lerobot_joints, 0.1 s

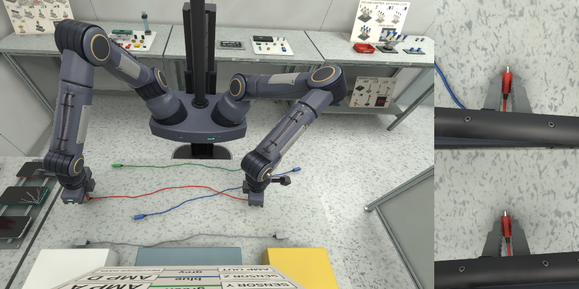R joints -8 40 -34 95 -14 40 77, 486 -380 815, 2 -21 -98, -99 -10 0, 13. L joints 29 49 45 100 -72 71 130, 486 233 814, 4 20 -98, 98 -18 0, 13. Torso joints 453. Base. Camera 778 56 1490, -63 4 -77, 0 100 5
{"right_j1.pos": -8.4, "right_j2.pos": 39.9, "right_j3.pos": -33.9, "right_j4.pos": 94.8, "right_j5.pos": -14.2, "right_j6.pos": 39.9, "right_j7.pos": 77.3, "right_grip.pos": 11, "left_j1.pos": 28.6, "left_j2.pos": 48.9, "left_j3.pos": 45.4, "left_j4.pos": 100.3, "left_j5.pos": -72.0, "left_j6.pos": 70.9, "left_j7.pos": 130.2, "left_grip.pos": 11, "t1.pos": 453.2, "forward.pos": 0.0, "left.pos": 0.0, "turn_left.pos": 0.0}

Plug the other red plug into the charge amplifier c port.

{"right_j1.pos": -9.1, "right_j2.pos": 38.4, "right_j3.pos": -33.6, "right_j4.pos": 95.2, "right_j5.pos": -15.1, "right_j6.pos": 40.8, "right_j7.pos": 75.6, "right_grip.pos": 0, "left_j1.pos": 29.1, "left_j2.pos": 47.7, "left_j3.pos": 46.2, "left_j4.pos": 100.4, "left_j5.pos": -71.4, "left_j6.pos": 71.2, "left_j7.pos": 126.9, "left_grip.pos": 0, "t1.pos": 453.4, "forward.pos": 0.0, "left.pos": 0.0, "turn_left.pos": 0.0}
